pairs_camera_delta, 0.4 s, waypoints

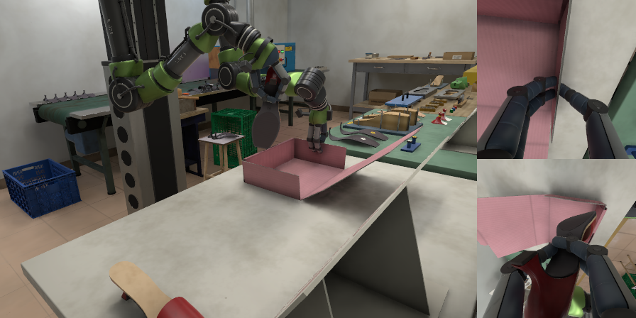R 96 -159 850, 37 83 42, -82 8 57, 0, tips 0 -7 141, 12 2 141, -12 13 145. L 273 -38 1118, 4 94 34, 65 -28 70, 0, tips 0 7 144, 12 -6 146, -12 -6 146. Base. Camera 1213, -4 -94 -34

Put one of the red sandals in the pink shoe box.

R: position x=+0 y=+0 z=+0 thumb thumb_x=+0 thumb_y=+10 thumb_z=-5 index index_x=+0 index_y=+0 index_z=+0 middle middle_x=+0 middle_y=-13 middle_z=-5 | L: position x=-19 y=+5 z=-13 rotation rx=+0.2 ry=-4.8 rz=-1.7 thumb thumb_x=+0 thumb_y=-29 thumb_z=-20 index index_x=+0 index_y=+24 index_z=-14 middle middle_x=+0 middle_y=+26 middle_z=-15 | base forward=+0 left=+0 turn_left=+0.0
